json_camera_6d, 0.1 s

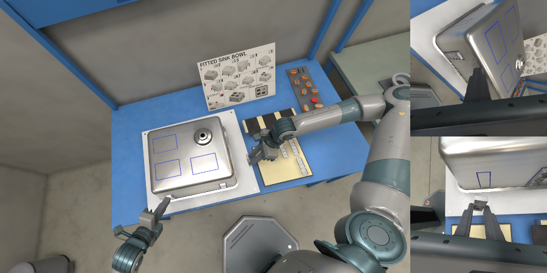R 220 111 917, -29 54 79, -1 -83 56, 25. L -159 268 802, 27 -36 89, 8 -91 -40, 0. Base. Camera 1018, -13 -39 -91
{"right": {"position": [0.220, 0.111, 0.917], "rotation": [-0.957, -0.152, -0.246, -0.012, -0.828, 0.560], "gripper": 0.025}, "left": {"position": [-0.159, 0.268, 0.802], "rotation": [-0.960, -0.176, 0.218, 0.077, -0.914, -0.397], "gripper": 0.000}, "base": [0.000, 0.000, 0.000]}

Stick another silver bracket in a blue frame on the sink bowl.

{"right": {"position": [0.191, 0.104, 0.913], "rotation": [-0.909, -0.050, -0.414, -0.152, -0.884, 0.442], "gripper": 0.000}, "left": {"position": [-0.159, 0.268, 0.802], "rotation": [-0.960, -0.176, 0.218, 0.077, -0.914, -0.398], "gripper": 0.000}, "base": [0.000, 0.000, 0.000]}
